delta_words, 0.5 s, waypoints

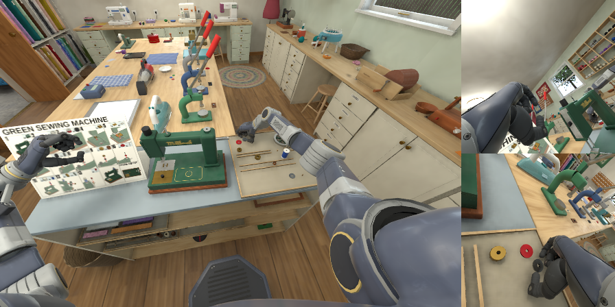R 82 619 621, 0 100 0, -78 0 63, 20, tips 16 22 106, 17 71 107, 6 43 74, -10 40 66, -21 39 59. L -451 352 322, 68 41 61, -29 91 -29, 12, tips 17 -28 106, 17 -66 108, 6 -43 74, -10 -40 66, -21 -39 59. Base. Head -11 50. Camera 625, 0 77 64, 100 0 0

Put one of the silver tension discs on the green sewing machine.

R down 1 away 2 open 1t500500500i500500500m501500501r500500499l500500500 L right 0t500500500i500500500m500499499r500500500l500500499 B500500500 E503500
